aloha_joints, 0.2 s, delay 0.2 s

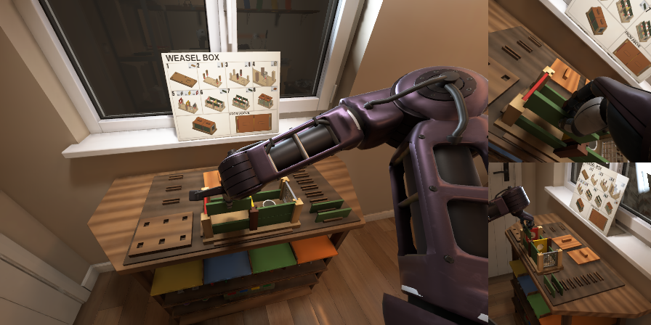R joints 125 31 -118 131 69 -70 108, 439 -43 160, 1 6 -100, 100 -5 1, 4, tips 12 30 105, 20 46 106, 5 47 105, -8 35 50, -18 34 45. Torso joints 574. Base. Head -12 36. Camera 136 -20 510, 79 -17 -59, -21 -98 0
[2.188, 0.546, -2.051, 2.286, 1.197, -1.214, 1.891, 0.04, 0.012, 0.030, 0.105, 0.020, 0.046, 0.106, 0.005, 0.047, 0.105, -0.008, 0.035, 0.050, -0.018, 0.034, 0.045, 0.574, 0.000, 0.000, 0.000, -0.214, 0.630]

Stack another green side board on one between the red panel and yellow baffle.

[2.193, 0.536, -2.073, 2.290, 1.184, -1.200, 1.910, 0.00, 0.013, 0.037, 0.103, 0.019, 0.043, 0.104, 0.005, 0.044, 0.103, -0.008, 0.035, 0.050, -0.018, 0.034, 0.045, 0.573, 0.000, 0.000, 0.000, -0.214, 0.630]
